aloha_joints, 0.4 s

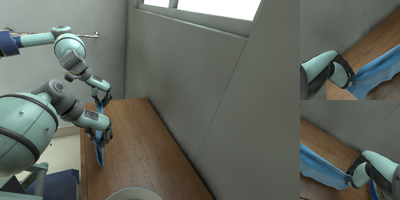R joints 85 62 -79 131 56 -88 76, 491 -243 140, 0 0 -100, 99 -16 0, 4, tips 15 35 124, 22 54 126, 4 54 126, -12 48 122. L joints 98 20 -94 108 60 -81 84, 528 -27 139, 0 1 -100, -99 15 0, 6, tips 16 -34 125, 22 -55 126, 4 -55 125, -12 -48 122. Torso joints 320. Camera 473 -627 548, 37 76 -53, 92 -37 11
[1.718, 0.341, -1.643, 1.891, 1.039, -1.419, 1.458, 0.06, 0.016, -0.034, 0.125, 0.022, -0.055, 0.126, 0.004, -0.055, 0.125, -0.012, -0.048, 0.122, 1.489, 1.090, -1.371, 2.282, 0.981, -1.531, 1.326, 0.04, 0.015, 0.035, 0.124, 0.022, 0.054, 0.126, 0.004, 0.054, 0.126, -0.012, 0.048, 0.122, 0.320]

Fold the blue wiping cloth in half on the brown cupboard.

[1.718, 0.341, -1.643, 1.891, 1.039, -1.419, 1.457, 0.00, 0.015, -0.038, 0.124, 0.021, -0.052, 0.125, 0.004, -0.052, 0.124, -0.012, -0.048, 0.122, 1.489, 1.092, -1.371, 2.283, 0.981, -1.531, 1.325, 0.00, 0.015, 0.038, 0.124, 0.021, 0.050, 0.124, 0.004, 0.053, 0.125, -0.012, 0.047, 0.122, 0.320]
